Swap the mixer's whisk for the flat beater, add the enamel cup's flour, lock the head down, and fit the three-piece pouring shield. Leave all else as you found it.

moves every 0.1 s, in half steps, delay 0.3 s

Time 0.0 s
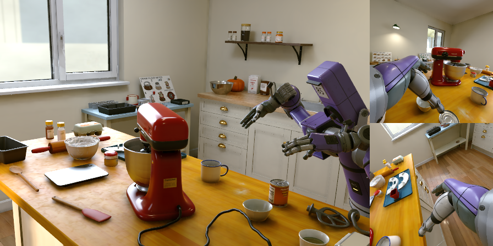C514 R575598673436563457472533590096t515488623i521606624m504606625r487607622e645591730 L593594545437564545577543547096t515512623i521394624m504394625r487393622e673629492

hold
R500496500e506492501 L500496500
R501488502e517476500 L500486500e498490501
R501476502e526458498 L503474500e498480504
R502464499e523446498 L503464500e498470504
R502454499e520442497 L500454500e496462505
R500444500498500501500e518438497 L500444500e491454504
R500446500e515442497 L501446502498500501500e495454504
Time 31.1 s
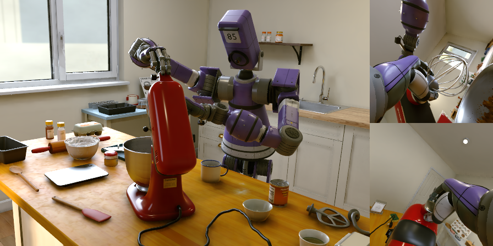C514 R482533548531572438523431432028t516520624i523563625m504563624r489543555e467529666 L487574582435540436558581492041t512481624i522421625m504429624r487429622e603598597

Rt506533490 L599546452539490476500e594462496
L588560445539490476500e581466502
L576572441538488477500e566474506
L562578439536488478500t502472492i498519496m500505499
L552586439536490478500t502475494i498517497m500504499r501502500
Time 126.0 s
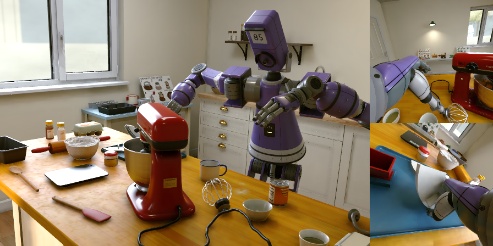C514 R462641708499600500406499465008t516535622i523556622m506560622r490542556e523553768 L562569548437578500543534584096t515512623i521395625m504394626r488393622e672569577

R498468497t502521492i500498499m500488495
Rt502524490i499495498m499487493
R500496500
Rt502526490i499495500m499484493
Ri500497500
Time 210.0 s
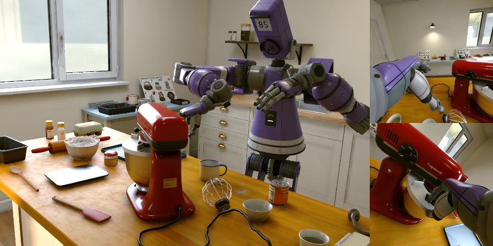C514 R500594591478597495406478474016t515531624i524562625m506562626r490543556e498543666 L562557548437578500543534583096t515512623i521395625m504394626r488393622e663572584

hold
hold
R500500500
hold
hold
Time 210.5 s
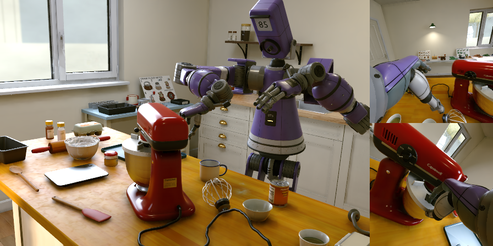C514 R500594590478597494406477476016t515531624i524562625m506562626r490543556e499543665 L562557548437578500543534583096t515512623i521395625m504394626r488393622e663572584

hold
hold
hold
R498506497500502497500
R492510493502502496500
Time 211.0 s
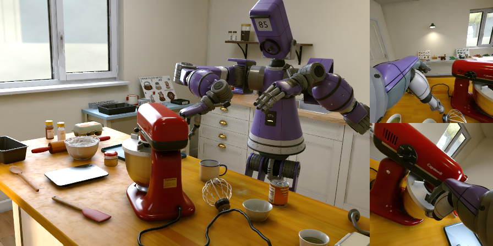C514 R500594590478597494406477476016t515531624i524562625m506562626r490543556e499543665 L562557548437578500543534583096t515512623i521395625m504394626r488393622e663572584

R490512493502502496500
R489510496502500496500e500498500
R489506496500500497500
R488502497499500498500
R489504498
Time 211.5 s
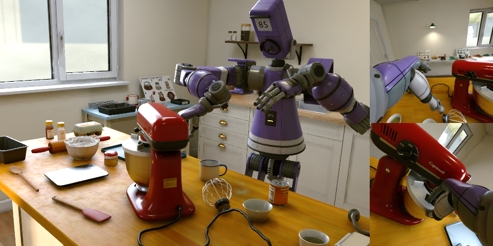C514 R499597589481598496405480477016t515531624i524562625m506562626r490543556e499544664 L562557548437578500543534583096t515512623i521395625m504394626r488393622e663572584

R490504497m499490495
R493504498502500499500
R496506498
R497506500
R498508501
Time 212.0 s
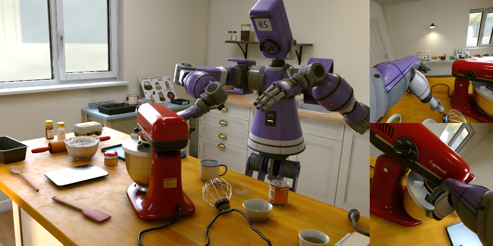C514 R496598588482598496405482477016t515531624i524562625m506562626r490543556e499544665 L562557548437578500543534583096t515512623i521395625m504394626r488393622e663572584

R500508500
R500508500
hold
hold
hold
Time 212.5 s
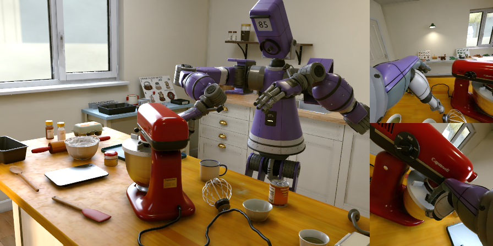C514 R496600588483598497404482476016t515530624i524561625m506562625r490543556e499545665 L562557548437578500543534583096t515512623i521395625m504394626r488393622e663572584

hold
hold
hold
hold
hold
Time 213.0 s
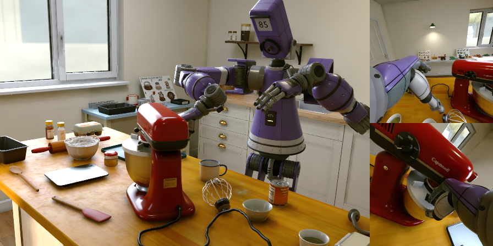C514 R496600588482598496404482476016t515530624i524561625m506562625r490543556e499545665 L562557548437578500543534583096t515512623i521395625m504394626r488393622e663572584

hold
hold
hold
hold
hold
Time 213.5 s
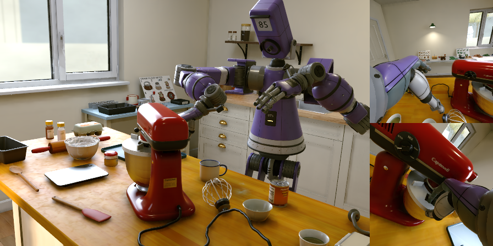C514 R496600588482598496404482476016t515530624i524561625m506562625r490543556e499545665 L562557548437578501543534583096t515512623i521395625m504394626r488393622e663572584

hold
hold
hold
hold
hold
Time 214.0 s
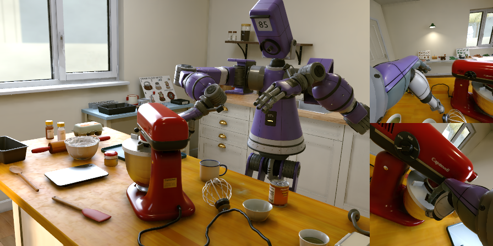C514 R496600588482598496404482476016t515530624i524561625m506562625r490543556e499545665 L562557548437578500543534583096t515512623i521395625m504394626r488393622e663572584

hold
hold
hold
hold
hold
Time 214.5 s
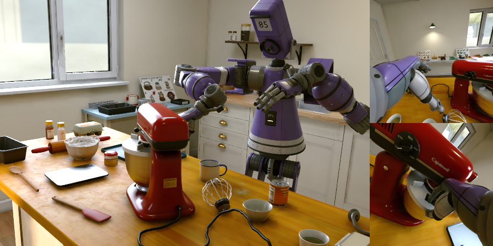C514 R496600588482598496404482476016t515530624i524561625m506562625r490543556e499545665 L562557548437578500543534583096t515512623i521395625m504394626r488393622e663572584

hold
hold
hold
Rt502520493i499491497m500491496
hold
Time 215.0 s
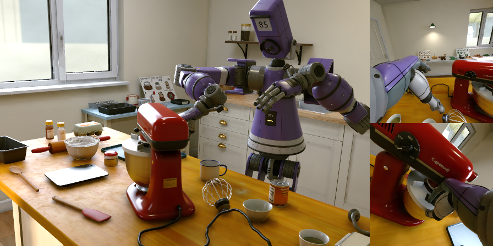C514 R496600588482598496404482476016t515530624i524561625m506562625r490543556e499545665 L562557548437578500543534583096t515512623i521395625m504394626r488393622e663572584

hold
hold
hold
hold
hold
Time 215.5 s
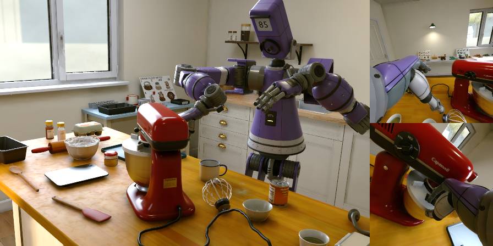C514 R496600588482598496404482477016t515531624i524561625m506562625r490543556e499545665 L562557548437578500543534583096t515512623i521395625m504394626r488393622e663572584

hold
hold
hold
hold
hold
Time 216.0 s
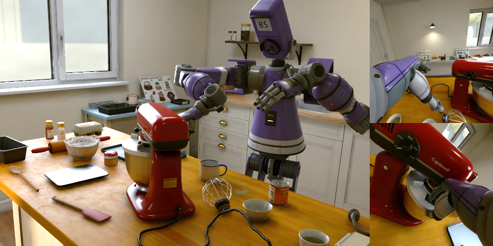C514 R496600588482598496404482477016t515531624i524561625m506562625r490543556e499545665 L562557548437578500543534583096t515512623i521395625m504394626r488393622e663572584

hold
R500502500
R500500500t501515495i498493498m500493497
Rt500505499i499498499m500497499
Rt500499500i500501500m500501500
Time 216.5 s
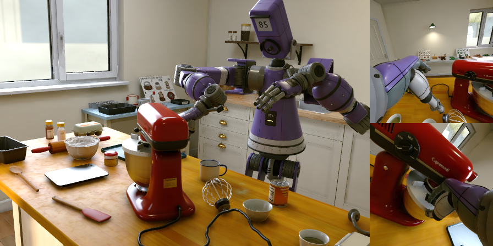C514 R496600588482598496404482477016t515531624i524561625m506562625r490543556e499545665 L562557548437578500543534583096t515512623i521395625m504394626r488393622e663572584

Rt500499500
Rt500498500i501502500m500502500
Rt500498500i500502500m500502500
Rt500497500i500503500m500503500
Ri500502500m500502500
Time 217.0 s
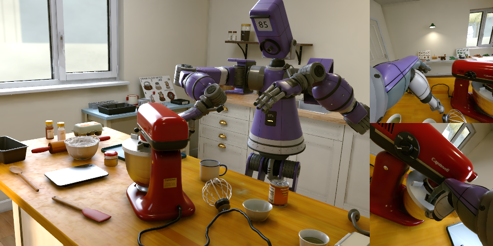C514 R496600588483598497404482476020t515529624i524563625m506564625r490543556e499545665 L562557548437578500543534583096t515512623i521395625m504394626r488393622e663572584

R502500499t500499500r500499503
Ri500501500r500499505
Rr500499505
Rr500499506
Rm500501500r500499505
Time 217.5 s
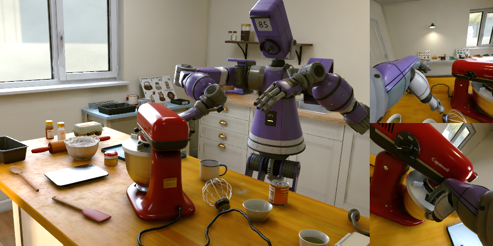C514 R496600588482598496404482476026t515526624i524566625m506567625r490543557e499545665 L562557548437578500543534583096t515512623i521395625m504394626r488393622e663572584

Rr500499504
Rr500499502
R503494500498500504500
R507488502496500511500
R512484503496500515500
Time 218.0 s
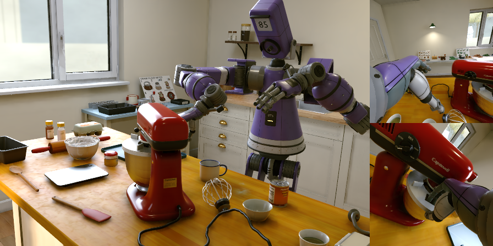C514 R496600588482598496404482476026t515526624i524567625m506568625r490541565e499545665 L562557548437578500543534583096t515512623i521395625m504394626r488393622e663572584

R517484510497498517500t500498500i499503500m500502500
R518482531502486509500
R514480557506474498500t500497500m500502500e466476562
R499484573509466496500t500497500i500503500m500503500
R487492577510464500500
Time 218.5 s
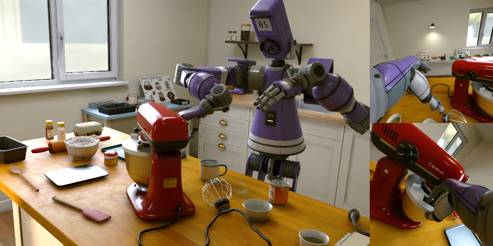C514 R498596589472596493407471475028t515525624i524568625m506569625r490540566e500544664 L562557548437578501543534583096t515512623i521395625m504394626r488393622e663572584

R480500577510464503500t500497500i500504500m500504500
R477504577510464503500i500502500m500502500
R477506574508464504500t501496500i500504500m500504500
R477508574508464504500i500502500m500502500
R476512572506464505500t500495500i500504500m500504500
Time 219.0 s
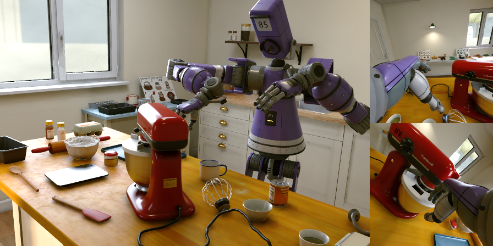C514 R496594608474596492420474446036t514521624i523573625m506573625r490540566e490541686 L562557548437578501543534583096t515512623i521395625m504394626r488393622e663572584

R477512569506464505500t500498500i500502500m500502500
R478514568508464507500t500495500i500505500m500505500
R479516565508464507500t500498500i500502500m500502500
R480518564505464506500t500495500i500505500m500505500
R481518561505466506500t500498500i500502500m500502500
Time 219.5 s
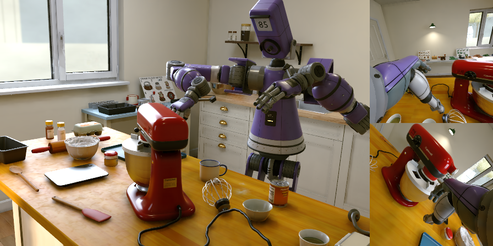C514 R490596629471595489447475419047t515516624i523578625m507578626r490540566e488546724 L562557548437578501543534583096t515512623i521395625m504394626r488393622e663572584

R481520561506466508500t500495500i500505500m500505500
R481522559506464508500t500498500i500502500m500501500
R483524555506464508500t500494500i500505500m500505500e547518567
R485524553507464510500t500498500i500502500m500502500e544512557
R486524552506464511500t500494500i500505500m500506500e542504551
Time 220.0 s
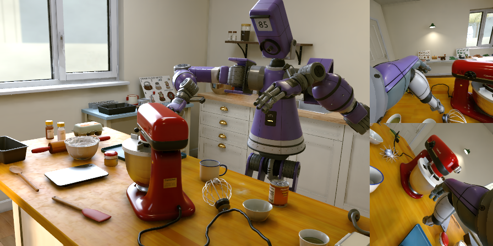C514 R485601644469594485474477406057t515511624i524583625m507583626r490540566e497551746 L562557548437578501543534583096t515512623i521395625m504394626r488393622e663572584

R488524551504464509500t500498500i500502500m500502500
R487524547504464509500t500494500i500505500m500505500
R489524543506464511500t500498500i500502500m500502500
R489526543507464512500t500496500i500503500m500504500
R492524536504466512500i500502500
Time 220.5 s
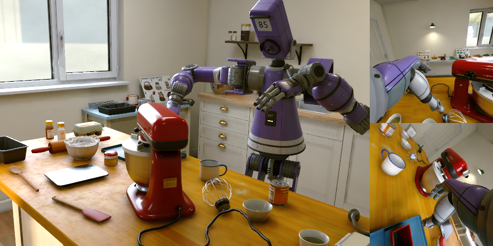C514 R481607657467592479508480402067t515506624i524588625m507588626r490540566e508553761 L562557548437578501543534583096t515512623i521395625m504394626r488393622e663572584

R493526535504464512500
R495526531505464514500
R496526528505464514500
R497526522505464514500
R499526518505464514500
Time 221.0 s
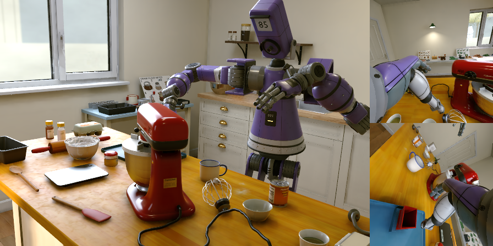C514 R478614667465589471540487409075t515502624i524592625m507592626r490540566e513551765 L562557548437578500543534583096t515512623i521395625m504394626r488393622e663572584

R500524513503466515500
R499518508504472512500
R499514506503480510500
R500508503502490506500
hold
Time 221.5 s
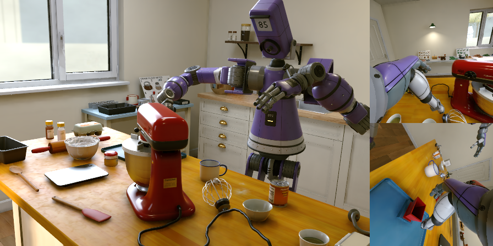C514 R478620672464586463569498428075t515502624i524592625m507592626r490540566e512555765 L562557548437578500543534583096t515512623i521395625m504394626r488393622e663572584

hold
hold
hold
hold
hold
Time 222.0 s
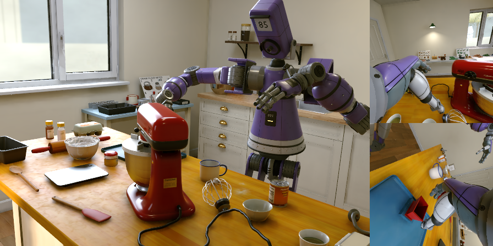C514 R478621673463585462572500431075t515502624i524592625m507592626r490540566e512555765 L562557548437578500543534583096t515512623i521395625m504394626r488393622e663572584

hold
hold
R496522495t500502500i500498500m500498500
R494542492500498500500t500505500i500497500
R491550492t500502500
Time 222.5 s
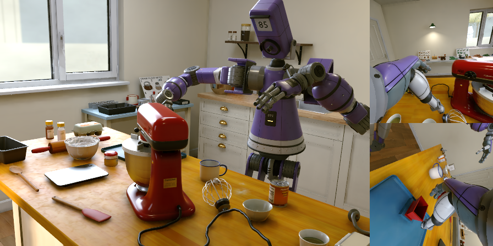C514 R478621672463585462572500431075t515502624i524592625m507592626r490540566e512555764 L562557548437578500543534583096t515512623i521395625m504394626r488393622e663572584

R494546492t500503500i500498500m500498499
R495534494t501510500i500494500m500494499r500500498
R498524497t501500500i500499500m500499500r500500501
R500514500t500508500i500495500m500496500r500500499
Rt500497500i500501500m500500501r500500501
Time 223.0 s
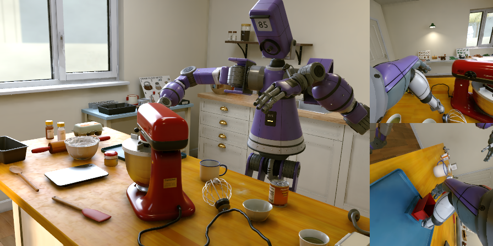C514 R476632670464585462573500431069t515505624i524588625m507589625r490540566e508556760 L562557548437578500543534583096t515512623i521395625m504394626r488393622e663572584

hold
Rt500501500i500497500m500498500r500500501
Rt500504500i500495500m500495500
hold
Ri500499500m500498500
